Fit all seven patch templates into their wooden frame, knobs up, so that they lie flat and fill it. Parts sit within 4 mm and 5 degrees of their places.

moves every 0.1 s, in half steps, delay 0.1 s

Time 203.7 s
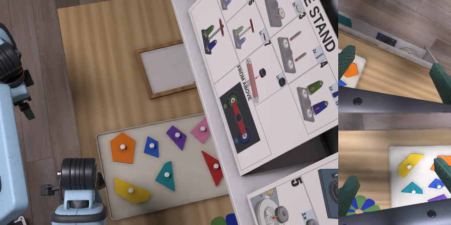C565 R464781316500600500456500590110e461762248 L411783386500600500456500590110e365766436

hold
B503500495
B512501484
B524502468
B535503454
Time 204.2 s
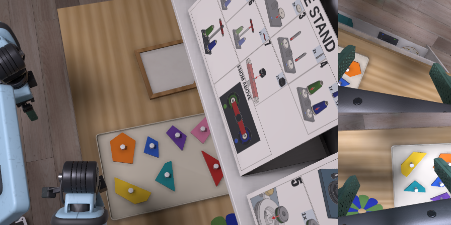C565 R467780314500600500459500591110e461762247 L416783386500600500459500591110e369766436

B543503442
B548502434
B551502430
B551502431
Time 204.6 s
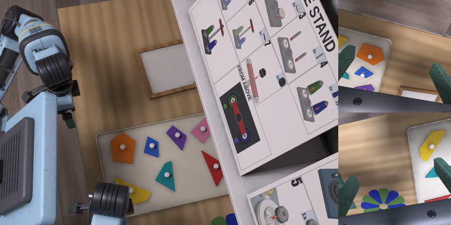C565 R484780300500600500476500597110e466762236 L447783380500600500476500597110e407766438

B547502436
B540502445
B532502456
B521502470
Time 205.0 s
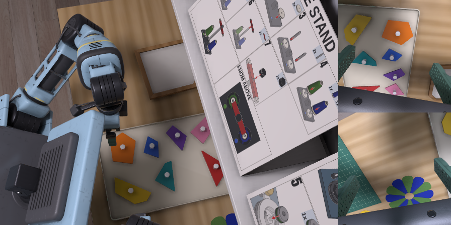C565 R500781283500600500494500600110e469762223 L478784368500600500494500600110e450766432

B510501486
hold
hold
hold
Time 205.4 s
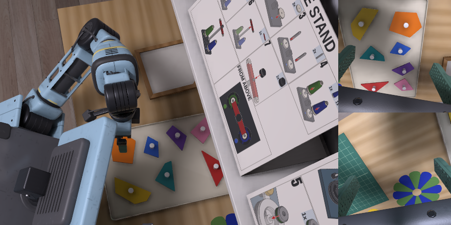C565 R502780279500600500498500600110e470762219 L483783365500600500498500600110e463766429

hold
hold
hold
L507508502500500500460
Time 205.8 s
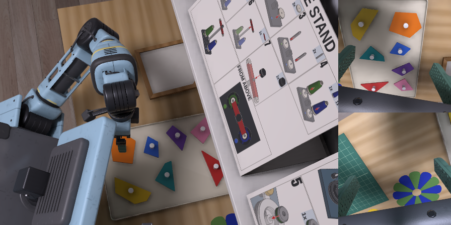C565 R502781279500600500498500600110e470762219 L483783365500600500498500600110e462766429

L516520506500500500460
L530540515500500500460
L542554521500500500460
L553562524500500500466
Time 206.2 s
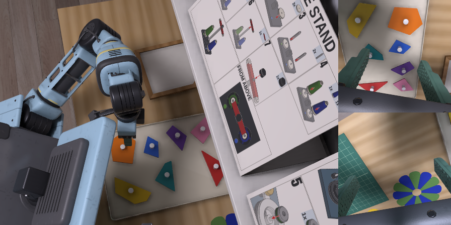C565 R502781279500600500498500600110e470762219 L488790367500600500498500600064e463769431

L560566527
L563570530
L563568530e506538517
L563568530e505534513
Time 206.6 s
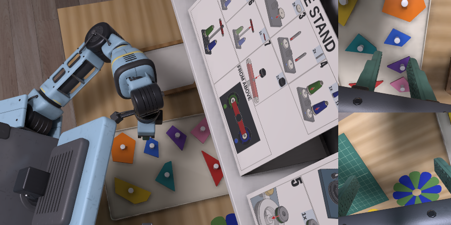C565 R502781279500600500498500600110e470762219 L501804373500600500498500600037e466779435

L561566531e507534511
L561566531
L561564531
L558566527
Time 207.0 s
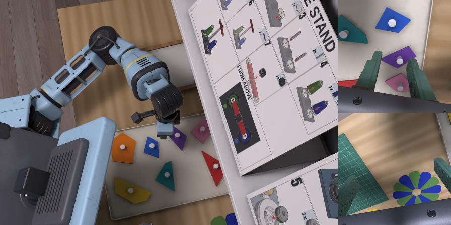C565 R502780279500600500498500600110e470762219 L514819380499600500498500600037e468786437

L553568524
L542566521
L530558515
L517542510e501512504
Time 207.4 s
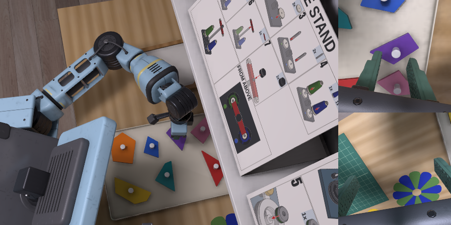C565 R502781279500600500498500600110e470762219 L525833385500600500498500600037e470794438

L507528504
hold
L500504500
hold
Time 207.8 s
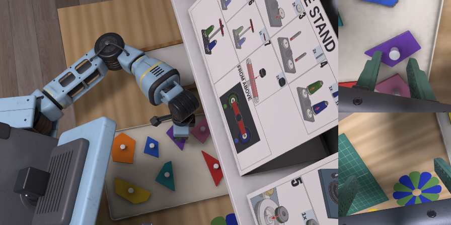C565 R502780279500600500498500600110e470762219 L526838386500600500498500600037e470796438

L500500500
L500502500
L500516500
L500530500
L500534500
L500528498
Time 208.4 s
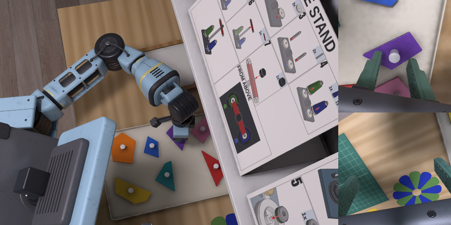C565 R502781279500600500498500600110e470762219 L526842386500600500498500600037e470798438

L500516498
hold
hold
L500498500500500500463
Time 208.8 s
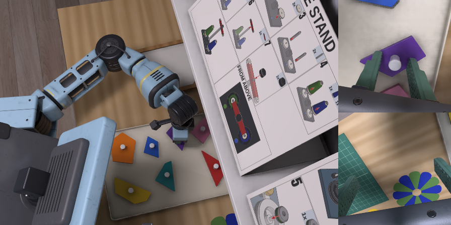C565 R502781279500600500498500600110e470762219 L526846386500600500498500600037e470800439

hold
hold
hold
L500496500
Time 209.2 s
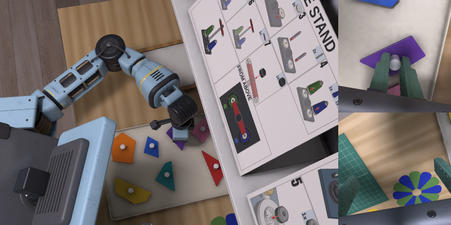C565 R502781279500600500498500600110e470762219 L526845386500600500498500600015e470799439

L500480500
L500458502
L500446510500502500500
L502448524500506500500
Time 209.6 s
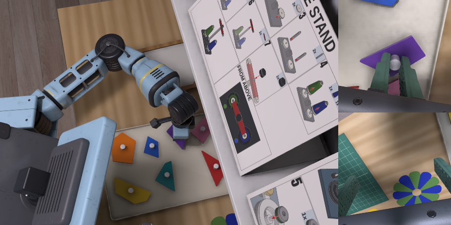C565 R502781279500600500498500600110e470762219 L526841386500600500498500600015e470798438

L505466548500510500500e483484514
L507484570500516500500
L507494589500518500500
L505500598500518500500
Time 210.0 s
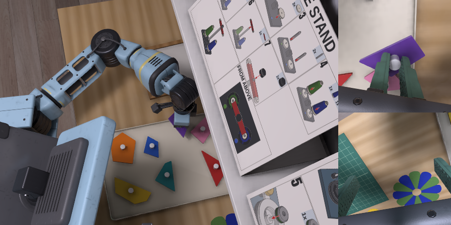C565 R502780279500600500498500600110e470762219 L527833396500600500506500600015e467795441

L506500601500518500500
L506500599502518500500
Re498500500 L506500599502518500500e472502521
L506502601500518500500e476498518
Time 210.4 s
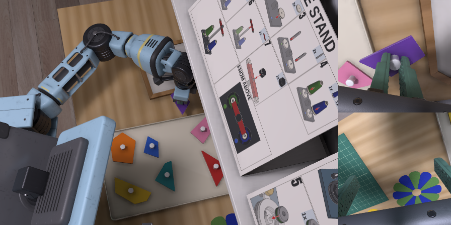C565 R502781279500600500498500600110e470762219 L528833418500600499519501598014e460798448

L506500601500518500500
L506498601502518500500
L506500601502518500500
L506500599502518500500
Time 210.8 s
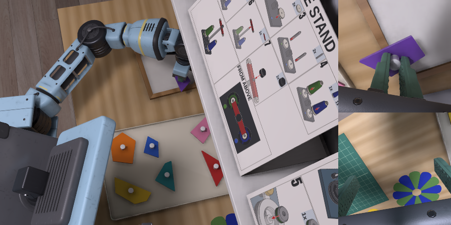C565 R502781279500600500498500600110e469762219 L529833440500600499533501595014e456798451

L505500598502518500500
L506500593502518500500
L507504581502518500500
L505508565502516500500
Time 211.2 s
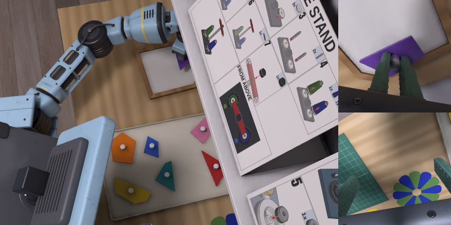C565 R502781279500600500498500600110e469762219 L530833459500600499544501590014e457798450

L505524544502512500500
L504540526500508500500e502508500
L503540512500504500500
L501528504
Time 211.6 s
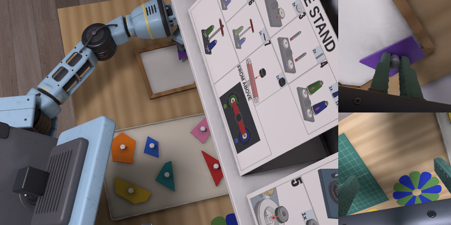C565 R502781279500600500498500600110e470762219 L531838471500600500553500585014e459799449

L500514500
L500506498
hold
hold
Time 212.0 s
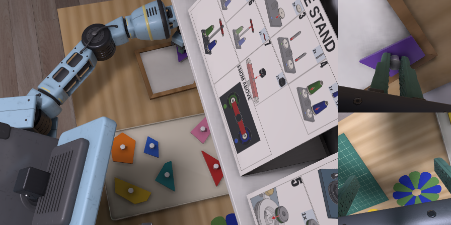C565 R502780279500600500498500600110e470762219 L531842472500600500554500584014e458801449

L500502502500502500500
L502506501
L502512500500502500500
L502516500
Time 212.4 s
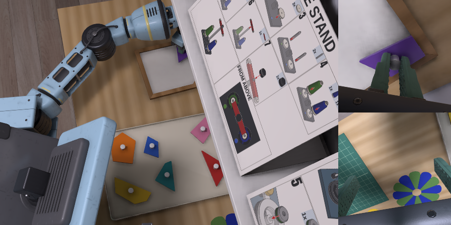C565 R502781279500600500498500600110e470762219 L531843472500600500554500584014e459801449

hold
hold
L502504501500500500523
hold
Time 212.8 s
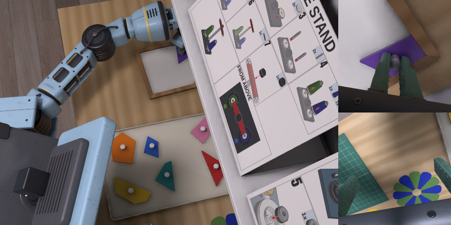C565 R502781279500600500498500600110e470762219 L531844472500600500555500584014e458802449

hold
hold
L500496498
L500476500
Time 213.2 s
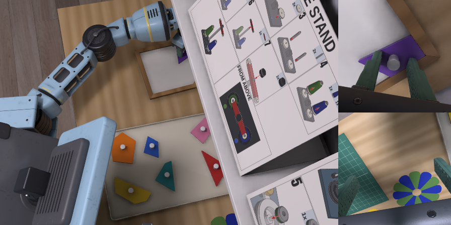C565 R502781279500600500498500600110e470762219 L531845472500600500555500584037e459802449

L500454500
L502450489
L505462476
L511480452
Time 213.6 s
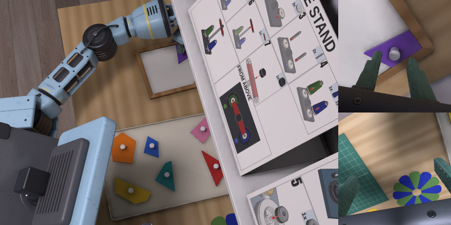C565 R502780279500600500498500600110e470762219 L531837471500600500555500584037e460799448

L514494431
L517500416e502498500
L519500407e507494494
L521500400
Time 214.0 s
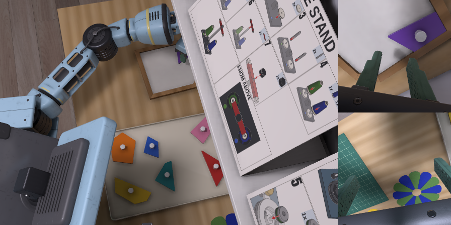C565 R502780279500600500498500600110e470762219 L534835458500600500555500584037e460798448

L521500400
L521500400
L519500401
L517500401e528492473
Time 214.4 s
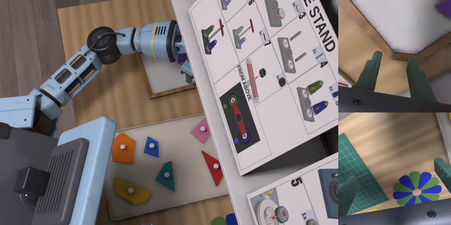C565 R502781279500600500498500600110e470762219 L539835436500600500555500584037e465798444

L517500401e529490468
L519500401e532494463
L521500400e537496456
L519500409e533496457
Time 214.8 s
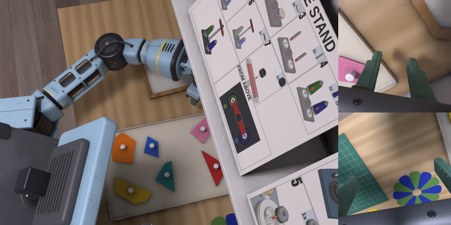C565 R502781279500600500498500600110e470763219 L543835417500600500555500584037e471796437

L517502418e531496458
L515514433
L511520450
L506518472
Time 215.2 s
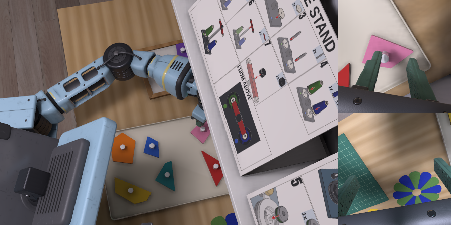C565 R502781279500600500498500600110e470762219 L547836396499600500555500584037e478796428

L503512487
hold
hold
hold
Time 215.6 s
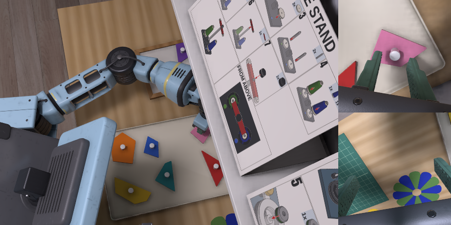C565 R502781279500600500498500600110e470762219 L548839392500600500555500584037e480797426

hold
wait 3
L499516502
L498530500
L500534500
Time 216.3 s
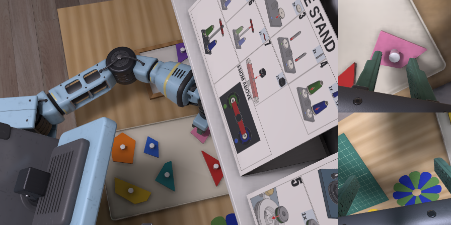C565 R502781279500600500498500600110e470762219 L548841393500600500555500584037e480798426

L502526500
L500514500
hold
hold
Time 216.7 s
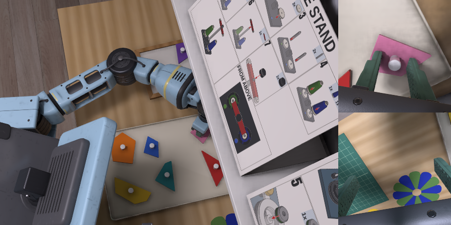C565 R502781279500600500498500600110e470762219 L548845393499600500555500584037e480801427

L500500500500500500462
hold
hold
hold
hold
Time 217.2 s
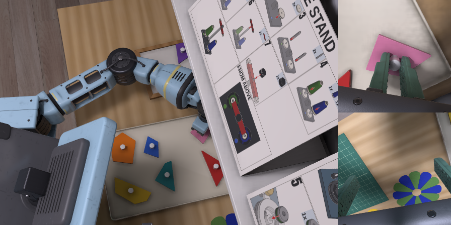C565 R502781279500600500498500600110e470762219 L548845393500600500555500584015e480801427

hold
L500496500
L500478500
L500456500
L496446509500492500500e497470497
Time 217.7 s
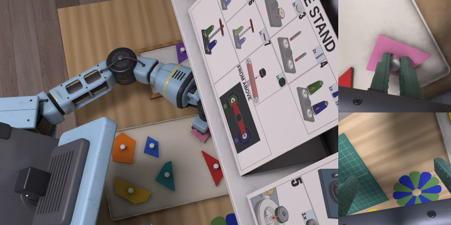C565 R502781279500600500498500600110e470762219 L548842393500600500555500584014e480800427

L492448518500480500500
L487464538500460500500
L481486556500444500500
L474494572500436500500
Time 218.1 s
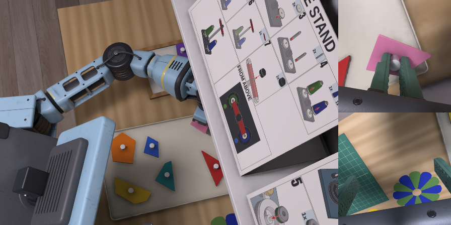C565 R502781279500600500498500600110e469762219 L546833399500600500535500594014e478795428

L470498579500434500500e459498553
L468500582500434500500
L470502581500432500500
L470500581500432502500
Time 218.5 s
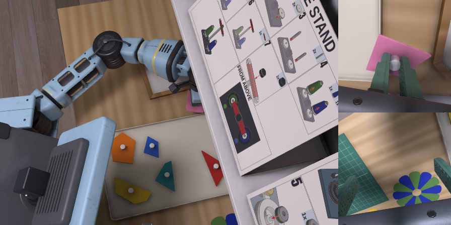C565 R502781279500600500498500600110e470762219 L539833416500600500486500599014e469795439

L468500582500432502500
L468500582500432500500
L468500582500432500500e456500531
L468500582500432500500
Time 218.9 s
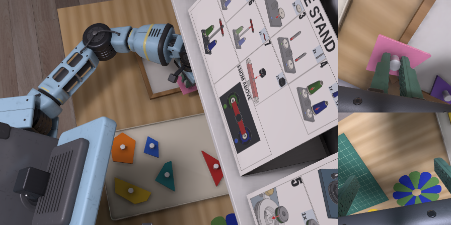C565 R502781279500600500498500600110e470762219 L532833434500600499439500579014e460797447

L470498581500432500500
L468498582500432500500
L468500582502432500500
L470500579502434500500
